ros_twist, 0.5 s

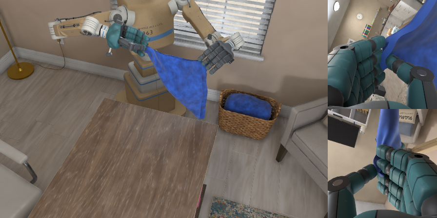R 557 -270 1237, 60 75 -28, -80 52 -30, 0, tips 0 -23 177, 43 -1 182, 14 -1 182, -14 -1 182, -43 -1 182. L 753 -16 1167, 38 -93 -1, -43 -17 -89, 0, tips 0 18 180, 43 -4 184, 14 -5 184, -14 -4 184, -43 -4 184. Camera 1728 -751 2145, -61 31 -73, 45 89 0

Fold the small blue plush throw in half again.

right_twist: {linear: {x: 0.000, y: 0.005, z: -0.045}, angular: {x: 0.18, y: 0.17, z: -0.09}}
right_gripper: {position: 0.000}
right_thumb: {thumb_x: 0.000, thumb_y: 0.000, thumb_z: 0.000}
right_index: {index_x: 0.000, index_y: 0.000, index_z: 0.000}
right_middle: {middle_x: 0.000, middle_y: 0.000, middle_z: 0.000}
right_ring: {ring_x: 0.000, ring_y: 0.000, ring_z: 0.000}
right_little: {little_x: 0.000, little_y: 0.000, little_z: 0.000}
left_twist: {linear: {x: 0.041, y: 0.034, z: 0.075}, angular: {x: 0.15, y: -0.37, z: 0.14}}
left_gripper: {position: 0.000}
left_thumb: {thumb_x: 0.000, thumb_y: 0.000, thumb_z: 0.000}
left_index: {index_x: 0.000, index_y: 0.000, index_z: 0.000}
left_middle: {middle_x: 0.000, middle_y: 0.000, middle_z: 0.000}
left_ring: {ring_x: 0.000, ring_y: 0.000, ring_z: 0.000}
left_little: {little_x: 0.000, little_y: 0.000, little_z: 0.000}
